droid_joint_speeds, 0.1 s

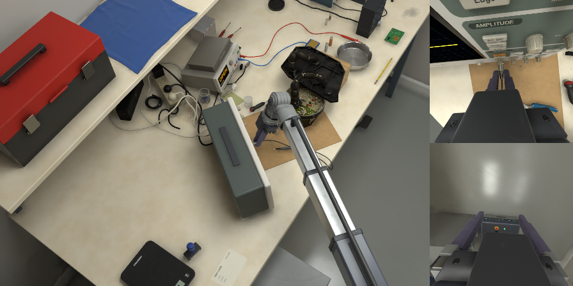R joints -19 110 123 0 -90 19, 650 33 48, 0 0 -100, 0 -100 0, 80. L joints 52 200 187 -21 -91 92, 470 839 62, -28 21 -94, 60 80 0, 12. Torso joints 597. Camera -327 324 1580, 39 36 -85, 58 -81 -8

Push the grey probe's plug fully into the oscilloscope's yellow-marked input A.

[0.00, 0.000, 0.000, 0.00, 0.00, 0.00, 0.00, 0.00, 0.000, 0.000, 0.00, 0.00, 0.00, 0.65, 0.000]
